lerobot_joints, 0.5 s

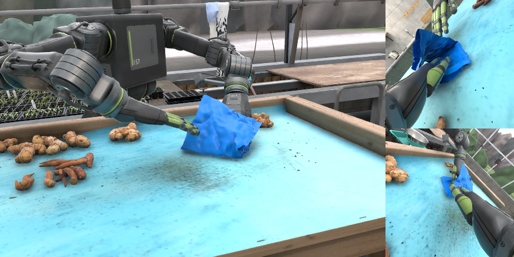R joints 66 76 -63 69 127 -82 -76, 448 -465 927, 2 14 -99, 42 90 13, 28, tips 56 104 74, 27 141 99, 5 154 102, -17 143 100, -40 123 85. L joints 76 -14 -82 46 85 -45 -20, 527 -252 872, 6 -13 -99, -28 95 -14, 32, tips 54 -102 77, 26 -143 97, 4 -156 99, -17 -144 98, -39 -123 85. Torso joints 375. Camera 843 -971 1181, -48 82 -31, 87 49 -5
{"right_j1.pos": 65.9, "right_j2.pos": 76.5, "right_j3.pos": -62.8, "right_j4.pos": 68.9, "right_j5.pos": 127.1, "right_j6.pos": -81.6, "right_j7.pos": -76.0, "right_grip.pos": 30, "right_thumb_x.pos": 55.8, "right_thumb_y.pos": 104.0, "right_thumb_z.pos": 74.2, "right_index_x.pos": 26.5, "right_index_y.pos": 141.3, "right_index_z.pos": 99.2, "right_middle_x.pos": 4.6, "right_middle_y.pos": 153.6, "right_middle_z.pos": 101.7, "right_ring_x.pos": -17.4, "right_ring_y.pos": 143.3, "right_ring_z.pos": 99.5, "right_little_x.pos": -39.7, "right_little_y.pos": 122.8, "right_little_z.pos": 85.1, "left_j1.pos": 76.2, "left_j2.pos": -14.1, "left_j3.pos": -81.8, "left_j4.pos": 46.4, "left_j5.pos": 84.9, "left_j6.pos": -44.9, "left_j7.pos": -19.8, "left_grip.pos": 33, "left_thumb_x.pos": 54.2, "left_thumb_y.pos": -102.4, "left_thumb_z.pos": 77.1, "left_index_x.pos": 26.1, "left_index_y.pos": -142.8, "left_index_z.pos": 97.4, "left_middle_x.pos": 3.9, "left_middle_y.pos": -155.8, "left_middle_z.pos": 99.5, "left_ring_x.pos": -17.3, "left_ring_y.pos": -144.0, "left_ring_z.pos": 98.5, "left_little_x.pos": -39.5, "left_little_y.pos": -122.8, "left_little_z.pos": 85.0, "t1.pos": 374.7}

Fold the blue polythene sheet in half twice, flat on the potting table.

{"right_j1.pos": 61.7, "right_j2.pos": 77.1, "right_j3.pos": -63.4, "right_j4.pos": 75.2, "right_j5.pos": 128.0, "right_j6.pos": -74.9, "right_j7.pos": -75.4, "right_grip.pos": 30, "right_thumb_x.pos": 55.8, "right_thumb_y.pos": 104.3, "right_thumb_z.pos": 74.3, "right_index_x.pos": 26.3, "right_index_y.pos": 141.9, "right_index_z.pos": 98.8, "right_middle_x.pos": 4.8, "right_middle_y.pos": 153.7, "right_middle_z.pos": 101.6, "right_ring_x.pos": -17.5, "right_ring_y.pos": 143.1, "right_ring_z.pos": 99.3, "right_little_x.pos": -39.7, "right_little_y.pos": 122.7, "right_little_z.pos": 85.2, "left_j1.pos": 76.4, "left_j2.pos": -15.1, "left_j3.pos": -82.0, "left_j4.pos": 44.8, "left_j5.pos": 85.2, "left_j6.pos": -46.1, "left_j7.pos": -20.1, "left_grip.pos": 32, "left_thumb_x.pos": 54.3, "left_thumb_y.pos": -101.9, "left_thumb_z.pos": 78.0, "left_index_x.pos": 26.0, "left_index_y.pos": -141.6, "left_index_z.pos": 98.8, "left_middle_x.pos": 4.2, "left_middle_y.pos": -153.8, "left_middle_z.pos": 102.1, "left_ring_x.pos": -17.6, "left_ring_y.pos": -142.6, "left_ring_z.pos": 99.3, "left_little_x.pos": -39.5, "left_little_y.pos": -122.1, "left_little_z.pos": 85.8, "t1.pos": 374.6}
